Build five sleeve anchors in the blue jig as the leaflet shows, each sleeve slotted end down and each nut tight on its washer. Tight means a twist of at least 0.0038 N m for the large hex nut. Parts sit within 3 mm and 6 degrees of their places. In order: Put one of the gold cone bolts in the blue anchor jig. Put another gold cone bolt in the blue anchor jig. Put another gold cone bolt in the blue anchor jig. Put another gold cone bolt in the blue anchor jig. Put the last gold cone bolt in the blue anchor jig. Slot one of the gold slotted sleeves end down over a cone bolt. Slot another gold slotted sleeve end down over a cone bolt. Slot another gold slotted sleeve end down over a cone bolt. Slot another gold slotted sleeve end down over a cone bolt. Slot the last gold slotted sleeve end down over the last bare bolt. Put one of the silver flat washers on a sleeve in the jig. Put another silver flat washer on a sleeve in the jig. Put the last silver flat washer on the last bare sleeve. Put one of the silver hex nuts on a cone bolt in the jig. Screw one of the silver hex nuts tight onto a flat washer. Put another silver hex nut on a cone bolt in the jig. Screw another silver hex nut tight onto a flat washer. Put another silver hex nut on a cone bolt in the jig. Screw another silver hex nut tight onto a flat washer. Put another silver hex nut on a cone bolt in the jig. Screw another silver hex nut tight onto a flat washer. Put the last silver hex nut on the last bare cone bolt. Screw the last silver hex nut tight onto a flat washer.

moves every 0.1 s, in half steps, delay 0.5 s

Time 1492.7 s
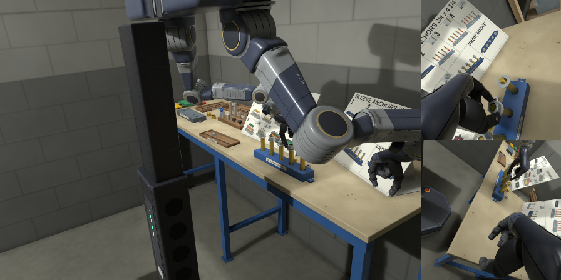C521 R611612433500600500465500594023t516520624i515573625m507543574r490541566l479539560e550555390 L572618532500600501407499536009t515470624i515437625m506456566r490459558l479460552e479566577

L498500499498586500500
L498500499496588501500
L498502499499588502500e587478461
L498502499500586502500
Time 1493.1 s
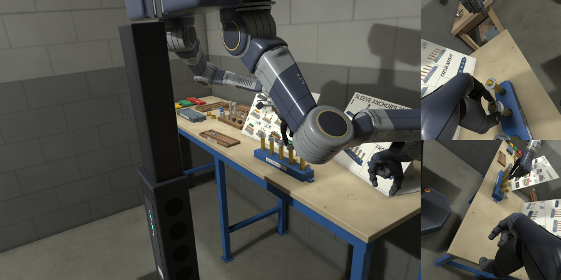C521 R611612433500600500465501594023t516520624i515573625m507543574r490541566l479539560e550555390 L572618532500600502450498586009t515470624i515437625m506455563r490458557l478459551e495549590

L498500499500582502500
L495500497500574502500e571476444
L496500499500564500500
L496502499500554500500
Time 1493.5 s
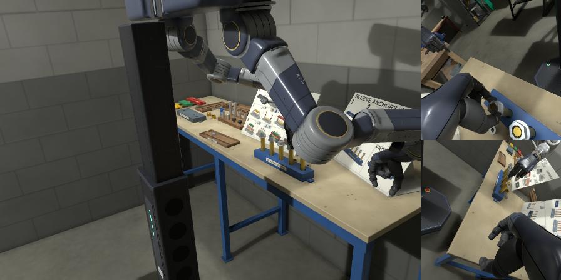C521 R611612433500600500465501594023t516520624i515573625m507543574r490541566l479539560e550555390 L572618532500600500505500600009t515470624i515437625m507455562r490458556l478458551e506547585

L496500499500544502500t500492498i501509497r500499500
L496500499500526502500t500497499i500504499
Lt500501500i500499500r500501500
Lt500502500i500498500r500501500
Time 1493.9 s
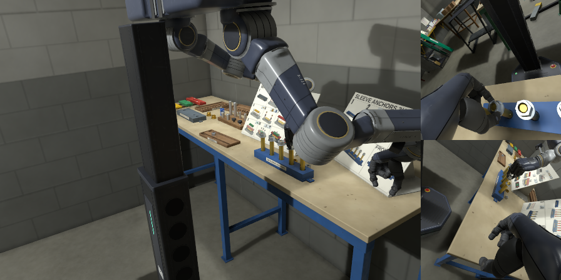C521 R611612432500600500465500594023t516520624i515573625m507543574r490541566l479539560e550555390 L573618532500600500559500580009t515470624i515437625m507455562r490458556l478458551e523542575

Lt501503500i500497500
Lt501504500i500496500
Lt500509500i500490500m500501505r500501502l500501501
L496498501500502500500t500507500i500492500m500501506r500501506l500502505
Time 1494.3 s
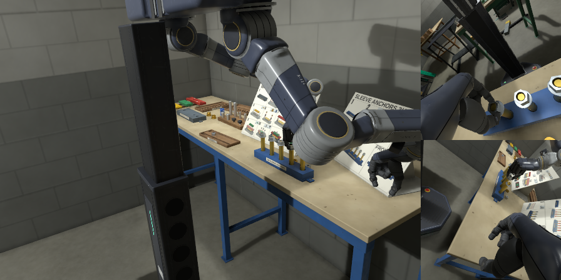C521 R611613432500600500465500594023t516520624i515573625m507543574r490541566l479539560e550555390 L573618532500600500578500562010t515471624i515436625m507455562r490457556l478458551e529540568

Lm500500506l500501504
Lm500500506l500500504
L496500501502496500500m500501505r500500502l501501504
L496498501502474500500m500501504r500500502e488500517
